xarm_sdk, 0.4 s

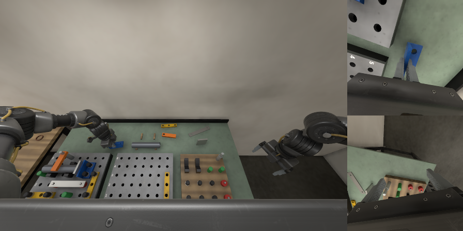R 311 -449 227, 0 0 -100, -91 -42 0, 110. L 467 409 69, -1 0 -100, 99 14 -1, 8. Base. Head 0 51. Camera 128 2 813, 63 0 -78, 0 -100 0
right.set_servo_cartesian([310.9, -449.3, 226.9, 179.9, 0.0, -65.2])
right.set_gripper_position(850)
left.set_servo_cartesian([467.3, 409.2, 68.6, -179.7, -0.1, 98.3])
left.set_gripper_position(61)
base.move(0.0, 0.0, 0.0)
head.move(0.1, 51.1)

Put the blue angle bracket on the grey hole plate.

right.set_servo_cartesian([309.7, -450.3, 226.7, 180.0, 0.0, -65.2])
left.set_servo_cartesian([428.0, 335.1, 111.8, -179.8, -0.2, 76.7])
left.set_gripper_position(0)
base.move(-0.1, 0.0, 0.0)
